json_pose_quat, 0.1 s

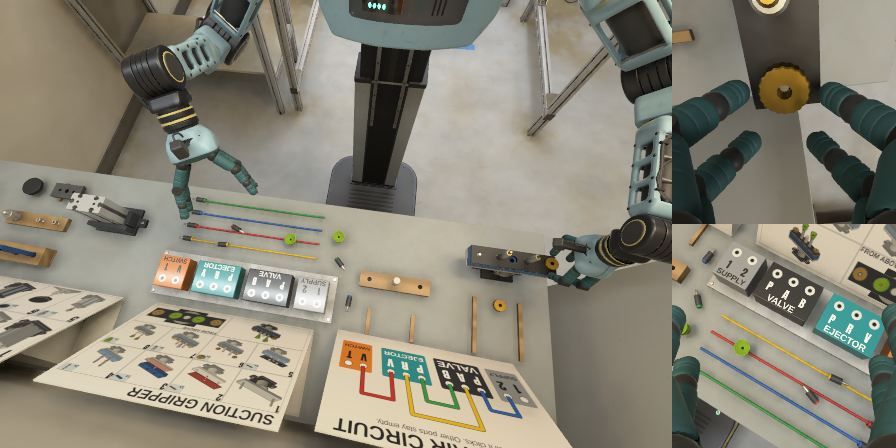R 447 -301 286, 58 34 -74, 50 -87 0, 112, tips 19 -66 131, 19 66 131, -19 66 131, -19 -66 131. L 430 440 107, -1 0 -100, -99 13 1, 40, tips 18 28 130, 19 -28 131, -19 -23 131, -19 23 131. Base. Camera 649 -20 803, -33 -9 -94, -16 99 -4
{"right": {"position": [0.447, -0.301, 0.286], "rotation": [0.094, -0.901, -0.242, -0.348], "gripper": 0.112, "thumb": [0.019, -0.066, 0.131], "index": [0.019, 0.066, 0.131], "middle": [-0.019, 0.066, 0.131], "ring": [-0.019, -0.066, 0.131]}, "left": {"position": [0.430, 0.440, 0.107], "rotation": [0.005, 0.661, -0.751, -0.005], "gripper": 0.040, "thumb": [0.018, 0.028, 0.130], "index": [0.019, -0.028, 0.131], "middle": [-0.019, -0.023, 0.131], "ring": [-0.019, 0.023, 0.131]}, "base": [0.000, 0.000, 0.000]}

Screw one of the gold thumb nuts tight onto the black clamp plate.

{"left": {"position": [0.425, 0.440, 0.107], "rotation": [0.001, 0.759, -0.651, -0.004], "gripper": 0.034, "thumb": [0.019, 0.025, 0.131], "index": [0.019, -0.025, 0.131], "middle": [-0.019, -0.024, 0.131], "ring": [-0.019, 0.025, 0.131]}}
